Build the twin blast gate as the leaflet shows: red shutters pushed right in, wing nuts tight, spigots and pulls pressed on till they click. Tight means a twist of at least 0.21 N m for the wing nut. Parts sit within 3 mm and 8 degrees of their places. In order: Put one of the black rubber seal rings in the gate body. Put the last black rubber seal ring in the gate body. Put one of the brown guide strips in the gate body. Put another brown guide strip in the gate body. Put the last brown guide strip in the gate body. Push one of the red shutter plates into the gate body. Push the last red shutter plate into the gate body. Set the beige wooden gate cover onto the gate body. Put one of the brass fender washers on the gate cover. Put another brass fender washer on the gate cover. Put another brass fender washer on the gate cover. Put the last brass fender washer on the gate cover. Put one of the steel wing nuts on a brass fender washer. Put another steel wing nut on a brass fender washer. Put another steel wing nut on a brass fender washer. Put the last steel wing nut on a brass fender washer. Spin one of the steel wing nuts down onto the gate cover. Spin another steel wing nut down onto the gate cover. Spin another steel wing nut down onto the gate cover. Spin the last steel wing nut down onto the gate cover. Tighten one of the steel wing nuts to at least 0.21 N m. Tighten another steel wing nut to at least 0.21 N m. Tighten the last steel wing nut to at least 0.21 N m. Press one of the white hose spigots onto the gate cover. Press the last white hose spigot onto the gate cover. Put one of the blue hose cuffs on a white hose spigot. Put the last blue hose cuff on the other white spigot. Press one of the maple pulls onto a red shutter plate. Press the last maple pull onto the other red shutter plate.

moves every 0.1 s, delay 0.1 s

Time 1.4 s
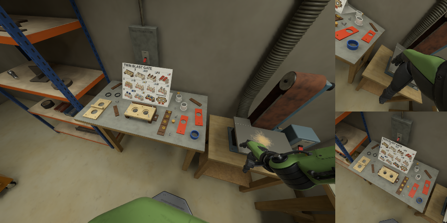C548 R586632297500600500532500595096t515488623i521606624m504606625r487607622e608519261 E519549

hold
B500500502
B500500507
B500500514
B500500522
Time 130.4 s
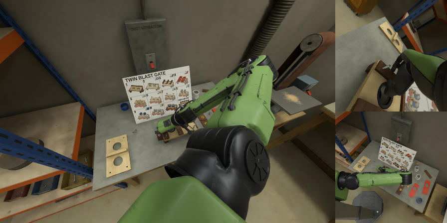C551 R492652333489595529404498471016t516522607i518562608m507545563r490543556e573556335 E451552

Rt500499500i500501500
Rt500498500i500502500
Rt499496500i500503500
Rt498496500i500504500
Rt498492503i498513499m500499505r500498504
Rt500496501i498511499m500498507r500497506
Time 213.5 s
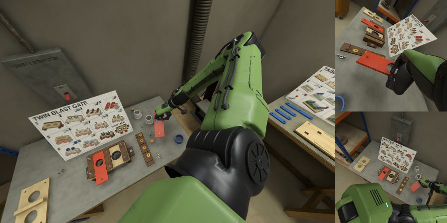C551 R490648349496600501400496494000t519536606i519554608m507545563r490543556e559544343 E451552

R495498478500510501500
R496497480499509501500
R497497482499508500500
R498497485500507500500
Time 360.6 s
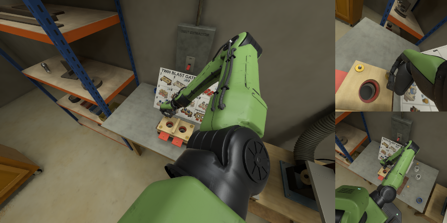C551 R497653362502600494422505562002t516534606i519557608m506545563r490543556e556544345 E451552

R501501499500510500500
R501501499500510500500
R501501499499510501500
R501501499499509501500
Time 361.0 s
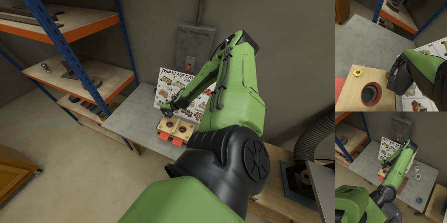C551 R497653362501600494432505573002t516534606i519557608m506545563r490543556e554543345 E451552

R501501499500509501500
R500500499500510501500
R500500499500510501500t502504498
R501500500500509501500
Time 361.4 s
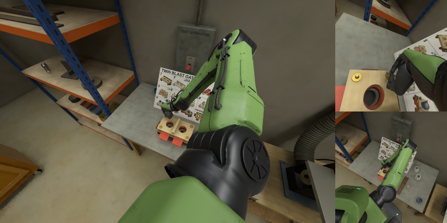C551 R497653362499600493441505581002t516534606i519557608m506545563r490543556e552542346 E451552

R500500500500509501500
R500500500500510502500
R500500499499510502500
R500500499500509502500
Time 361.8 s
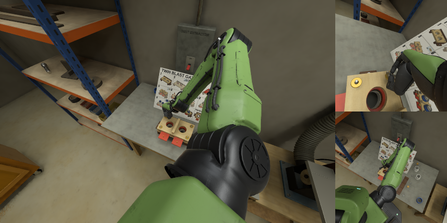C551 R497653362495600494455503589002t517534606i519557608m506545563r490543556e549542347 E451552

R500500499500505501500
hold
hold
Rt501502499i500497498
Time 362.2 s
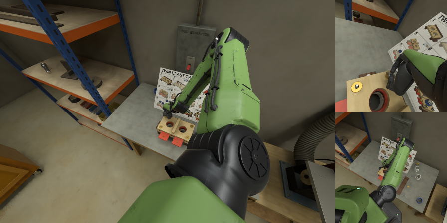C551 R497653361492600494462503592002t517534606i519557608m506545563r490543556e547542347 E451552

Rt499500500i500499500
Rt500498500i500502500
Rt500497500i500503500
Rt501495500i500504500
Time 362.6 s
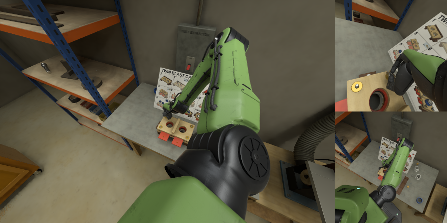C551 R497653361492600494462503592003t516533606i518558608m506545563r490543556e547542347 E451552

Rt500492500i499509500m500499503r500499502
Rt500495501m500499506r500498506
Rr500497507
Rm500500506r500498506
